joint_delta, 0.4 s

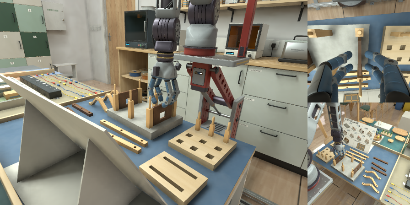R joints -11 43 133 -7 3 -71, 594 72 117, 0 -1 -100, 2 100 -1, 29, tips 19 -23 146, 18 22 146, -18 23 146, -18 -23 146. Torso joints 520. Base. Camera 1093 470 356, -70 -62 -36, -67 74 3

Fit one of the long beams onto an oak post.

R509399506579594438501t500500500i500500500m500500500r500500500
